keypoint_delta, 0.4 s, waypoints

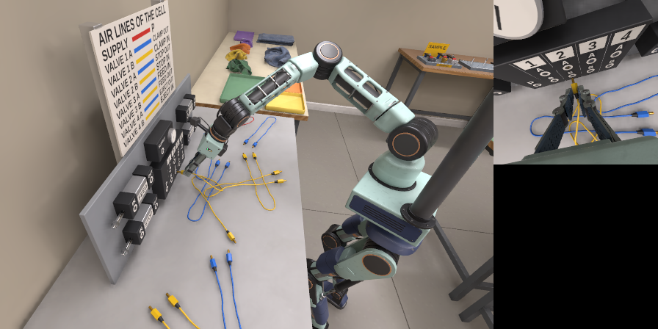R -149 612 718, -53 85 5, 10 0 100, 13. Base. Camera 692, 5 62 78, 100 -8 0

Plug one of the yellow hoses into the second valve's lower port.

R486501502501500512499500487 B500500500
